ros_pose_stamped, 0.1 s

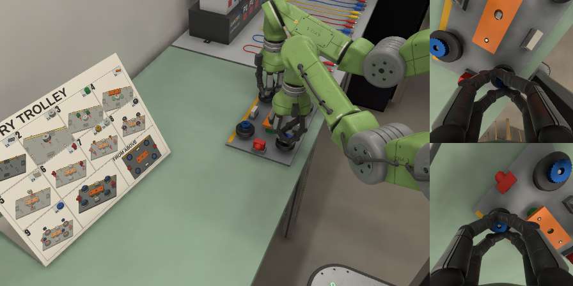R 521 -283 52, 0 0 -100, -72 70 0, 0, tips 19 -8 147, 18 -1 144, -18 8 148, -18 -1 142. L 407 -108 56, 1 0 -100, -88 -48 0, 0, tips 20 -2 143, 18 -11 148, -18 2 143, -18 9 148. Base. Camera 235 685 785, 31 -65 -69, -90 -44 0
right_pose: {position: {x: 0.5213, y: -0.2829, z: 0.0518}, orientation: {x: -0.389, y: 0.921, z: -0.002, w: 0.002}}
right_gripper: {position: 0.0000}
right_thumb: {thumb_x: 0.0193, thumb_y: -0.0082, thumb_z: 0.1472}
right_index: {index_x: 0.0184, index_y: -0.0006, index_z: 0.1439}
right_middle: {middle_x: -0.0184, middle_y: 0.0082, middle_z: 0.1478}
right_ring: {ring_x: -0.0184, ring_y: -0.0005, ring_z: 0.1424}
left_pose: {position: {x: 0.4066, y: -0.1080, z: 0.0563}, orientation: {x: -0.861, y: 0.509, z: -0.002, w: 0.002}}
left_gripper: {position: 0.0000}
left_thumb: {thumb_x: 0.0202, thumb_y: -0.0022, thumb_z: 0.1432}
left_index: {index_x: 0.0184, index_y: -0.0109, index_z: 0.1482}
left_middle: {middle_x: -0.0184, middle_y: 0.0021, middle_z: 0.1432}
left_ring: {ring_x: -0.0184, ring_y: 0.0093, ring_z: 0.1476}
base: {forward: 0.0000, left: 0.0000, turn_left: 0.000}

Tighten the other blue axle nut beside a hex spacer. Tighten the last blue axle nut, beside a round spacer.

right_pose: {position: {x: 0.5224, y: -0.2835, z: 0.0509}, orientation: {x: -0.393, y: 0.920, z: -0.001, w: 0.001}}
right_thumb: {thumb_x: 0.0183, thumb_y: -0.0115, thumb_z: 0.1456}
right_index: {index_x: 0.0184, index_y: 0.0098, index_z: 0.1449}
right_middle: {middle_x: -0.0184, middle_y: 0.0092, middle_z: 0.1448}
right_ring: {ring_x: -0.0184, ring_y: -0.0110, ring_z: 0.1454}
left_pose: {position: {x: 0.4062, y: -0.1082, z: 0.0556}, orientation: {x: -0.863, y: 0.505, z: -0.002, w: 0.002}}
left_gripper: {position: 0.0006}
left_thumb: {thumb_x: 0.0192, thumb_y: 0.0114, thumb_z: 0.1452}
left_index: {index_x: 0.0184, index_y: -0.0098, index_z: 0.1447}
left_middle: {middle_x: -0.0184, middle_y: -0.0100, middle_z: 0.1447}
left_ring: {ring_x: -0.0184, ring_y: 0.0103, ring_z: 0.1446}
